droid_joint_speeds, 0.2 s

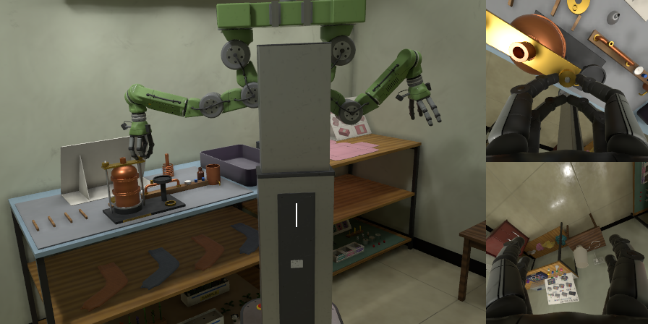R joints 87 -33 75 93 114 156 22, 105 -568 1134, 3 -34 -94, 100 8 0, 126, tips 18 -74 147, 18 74 147, -18 74 147, -18 -74 147. L joints 87 -22 88 40 130 134 -162, 103 605 1021, 0 0 -100, 90 -43 1, 21, tips 18 19 147, 18 -18 147, -18 -7 142, -18 7 143. Torso joints 831. Base. Camera -1645 190 1454, 96 0 -26, -1 -100 -4

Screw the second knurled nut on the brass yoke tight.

[0.00, 0.00, 0.00, 0.00, 0.00, 0.00, 0.00, 0.00, 0.000, 0.000, 0.000, 0.000, 0.000, 0.000, 0.000, 0.000, 0.000, 0.000, 0.000, 0.000, 0.00, 0.00, 0.00, 0.00, 0.00, 0.00, 0.00, 0.85, 0.001, 0.063, 0.020, 0.000, -0.086, 0.030, 0.000, -0.020, 0.006, 0.000, 0.021, 0.006, 0.000, 0.000, 0.000, 0.00]
